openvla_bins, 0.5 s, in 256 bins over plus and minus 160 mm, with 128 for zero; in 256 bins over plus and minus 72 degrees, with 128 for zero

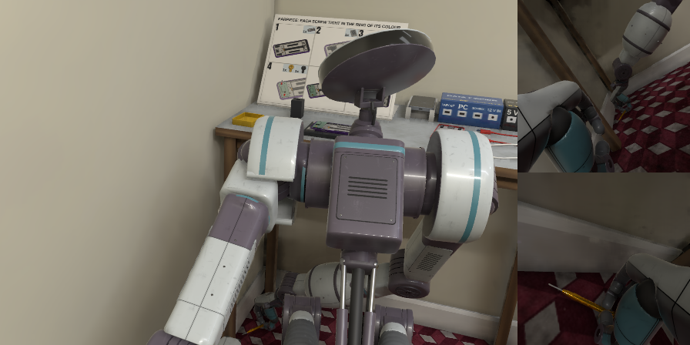R 23 561 2002, -4 93 36, -53 -33 78, 0, tips 24 45 133, 27 69 135, 9 54 81. L -75 550 1538, 5 65 76, -15 76 -64, 3, tips 24 -41 133, 27 -75 135, 9 -54 93. Base. Camera 1254, 3 -93 -37

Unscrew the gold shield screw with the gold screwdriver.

131 116 123 128 128 128 0 128 129 127 128 127 128 128 129 127 128 128 128 128 128 128 7 128 128 128 128 128 128 128 128 128 128 128 128
